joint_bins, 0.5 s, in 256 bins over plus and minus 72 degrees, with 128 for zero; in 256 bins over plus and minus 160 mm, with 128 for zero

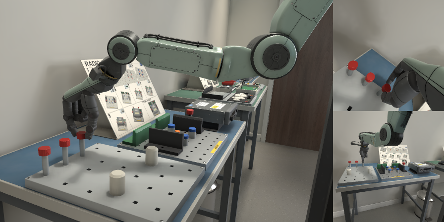R joints 30 21 77 -14 -63 23, 626 -340 912, 0 0 -100, 63 -77 0, 13, tips 19 34 149, 20 79 150, 8 53 89, -13 49 80. Torso joints 789. Base. Camera 737 384 1157, -44 -87 -24, -90 44 5

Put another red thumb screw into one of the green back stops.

128 128 128 128 128 128 0 129 139 125 130 117 125 128 128 125 128 128 124 128 128 128 128
